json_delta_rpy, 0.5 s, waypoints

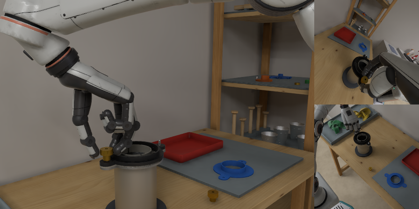R 594 231 190, 0 -4 -100, -18 -98 4, 27, tips 21 41 177, 34 89 178, 8 89 178, -14 57 94, -31 56 85. Base. Camera 27 574 404, 74 -64 -18, -65 -76 0

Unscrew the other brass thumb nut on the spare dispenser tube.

{"arm": {"position": {"x": 0.1, "y": -1.2, "z": -1.3}, "rotation": {"roll": -0.1, "pitch": 0.6, "yaw": -2.0}, "grip": 0.04, "thumb": {"thumb_x": 1.1, "thumb_y": 15.1, "thumb_z": -3.7}, "index": {"index_x": -0.7, "index_y": -8.2, "index_z": -1.5}, "middle": {"middle_x": 0.3, "middle_y": -9.1, "middle_z": -2.5}, "ring": {"ring_x": 0.0, "ring_y": 0.0, "ring_z": -3.0}, "little": {"little_x": 1.0, "little_y": 0.0, "little_z": -2.0}}, "base": {"forward": 0.1, "left": -0.1, "turn_left": 0.0}}
